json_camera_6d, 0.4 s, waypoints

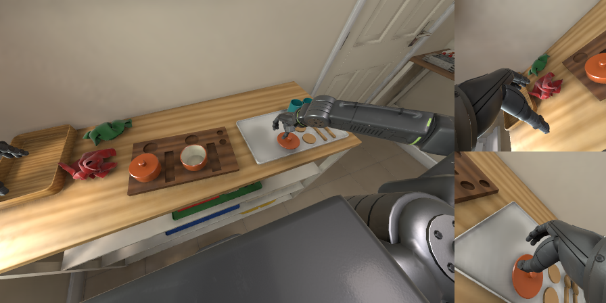R 214 -79 618, 0 58 82, -36 -76 54, 41, tips 12 13 105, 20 66 106, 6 66 106, -8 34 55, -18 33 50. L -478 42 336, 0 57 82, 34 77 -54, 81, tips 13 10 103, 18 -89 104, 3 -90 105, -11 -90 102, -24 -88 86. Base. Head -20 55. Camera 1410, 0 -57 -82
{"right": {"position": [0.214, -0.079, 0.618], "rotation": [-0.933, 0.292, -0.211, -0.360, -0.762, 0.538], "gripper": 0.041, "thumb": [0.012, 0.013, 0.105], "index": [0.020, 0.066, 0.106], "middle": [0.006, 0.066, 0.106], "ring": [-0.008, 0.034, 0.055], "little": [-0.018, 0.033, 0.050]}, "left": {"position": [-0.478, 0.042, 0.336], "rotation": [0.939, -0.282, 0.195, 0.343, 0.770, -0.538], "gripper": 0.081, "thumb": [0.013, 0.010, 0.103], "index": [0.018, -0.089, 0.104], "middle": [0.003, -0.090, 0.105], "ring": [-0.011, -0.090, 0.102], "little": [-0.024, -0.088, 0.086]}, "base": [0.000, 0.000, 0.000], "head": [-0.350, 0.961]}

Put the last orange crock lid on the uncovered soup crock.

{"right": {"position": [0.277, -0.073, 0.665], "rotation": [-0.938, 0.288, -0.194, -0.347, -0.768, 0.538], "gripper": 0.041, "thumb": [0.012, 0.013, 0.105], "index": [0.020, 0.066, 0.106], "middle": [0.005, 0.066, 0.105], "ring": [-0.009, 0.033, 0.054], "little": [-0.017, 0.033, 0.049]}, "left": {"position": [-0.478, 0.042, 0.336], "rotation": [0.939, -0.282, 0.196, 0.343, 0.770, -0.537], "gripper": 0.081, "thumb": [0.013, 0.010, 0.103], "index": [0.018, -0.089, 0.104], "middle": [0.003, -0.090, 0.105], "ring": [-0.011, -0.090, 0.102], "little": [-0.024, -0.088, 0.086]}, "base": [0.000, 0.000, 0.000], "head": [-0.347, 0.961]}
